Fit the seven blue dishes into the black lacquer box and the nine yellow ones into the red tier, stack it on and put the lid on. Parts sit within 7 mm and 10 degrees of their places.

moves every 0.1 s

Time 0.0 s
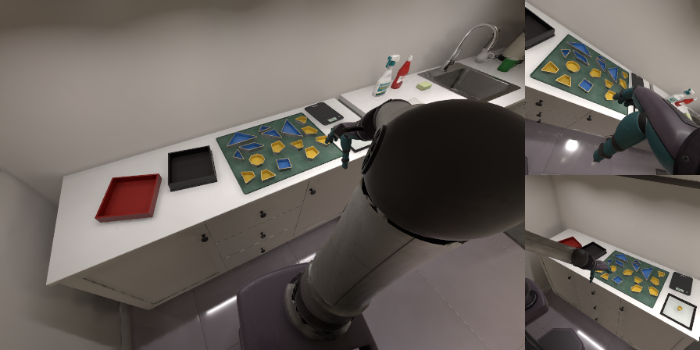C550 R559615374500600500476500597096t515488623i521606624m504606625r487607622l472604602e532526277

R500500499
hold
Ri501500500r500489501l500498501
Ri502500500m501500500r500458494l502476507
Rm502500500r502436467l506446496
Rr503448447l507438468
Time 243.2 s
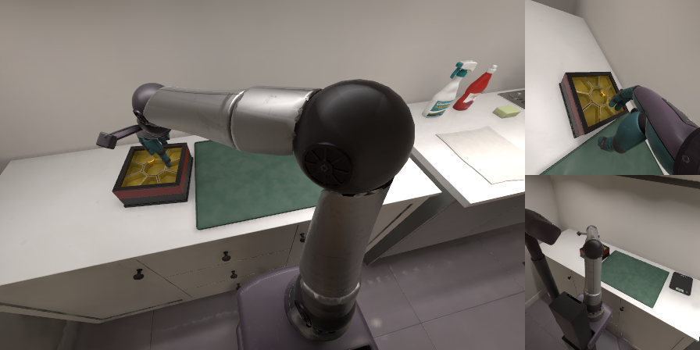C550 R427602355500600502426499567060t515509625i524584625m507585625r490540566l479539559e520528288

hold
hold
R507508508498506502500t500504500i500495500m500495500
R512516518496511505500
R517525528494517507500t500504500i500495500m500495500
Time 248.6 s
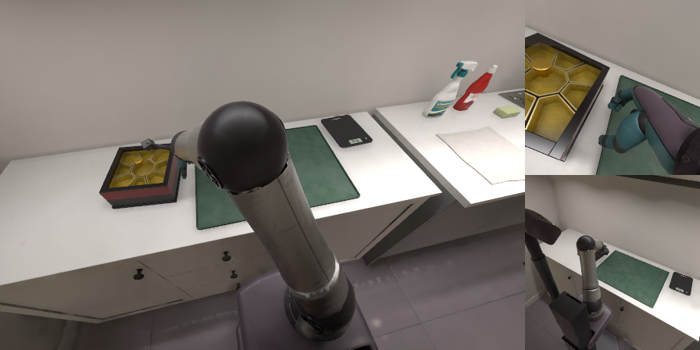C550 R431636374476597493488504599057t515511625i524581626m506584625r490541562l478539557e495537294

R517434472496499478500
R514439475496499480500r500500502l501500502
R511448478496499483500r500500502
R508464485497499488500
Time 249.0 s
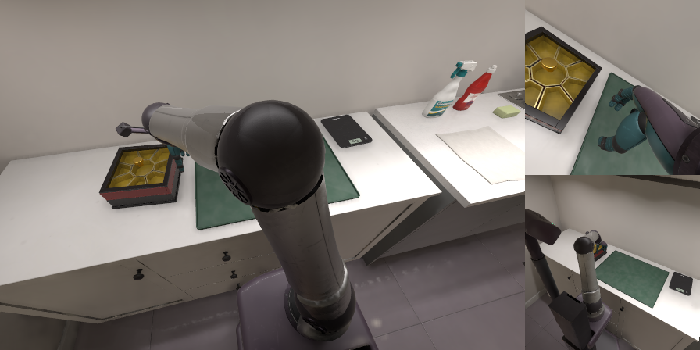C550 R435617366496599489488511599060t515509625i524584625m507584625r490541564l479539559e502532287

Rl500500501
Rr500499501
hold
Rr500499501
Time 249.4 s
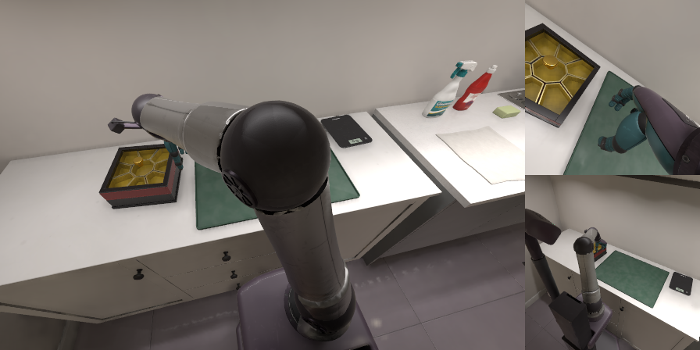C550 R436614365501599488488512599060t515509625i524584625m507584625r490540565l478539560e503532286

hold
hold
hold
hold
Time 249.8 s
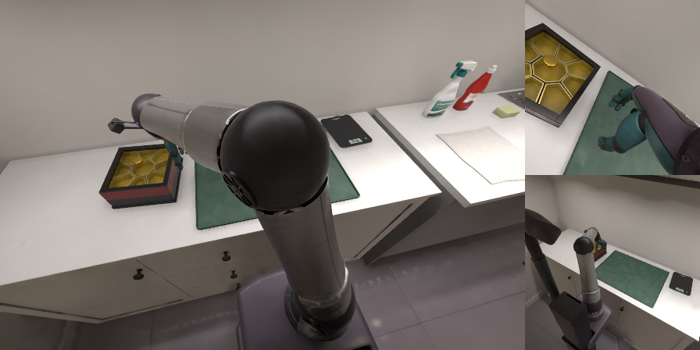C550 R436614365501599488488512599060t515509625i524584625m507584625r490540566l478539560e503532286

hold
hold
hold
hold
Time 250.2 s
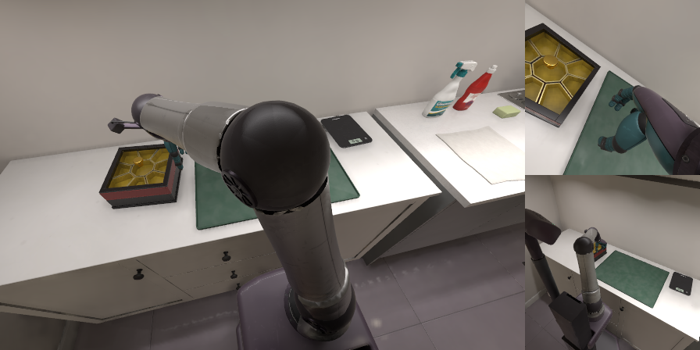C550 R436614365501599488488512599060t515509625i524584625m507584625r490540566l478539560e503532286

done
